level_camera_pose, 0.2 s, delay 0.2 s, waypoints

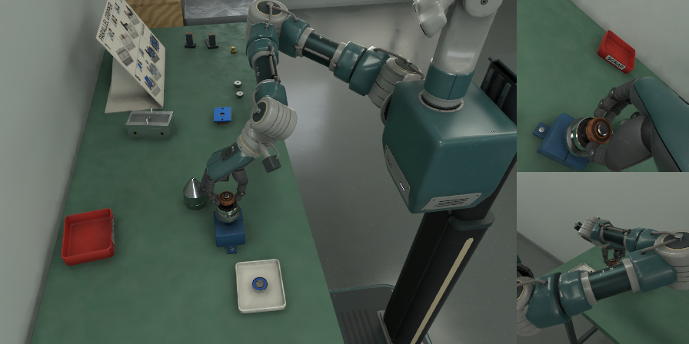R -75 690 641, 0 100 0, -99 0 -13, 32, tips 15 23 124, 23 70 126, 6 71 125, -10 40 66, -21 39 59. Base. Camera 821, 0 69 72, 100 1 0
R481672410500600500401500487032t500500500i500500500m500500500r500500500l500500500 B500500500

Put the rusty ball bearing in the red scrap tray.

R481672410500600501401500487012t503532488i498482495m499485495r500500497l501500497
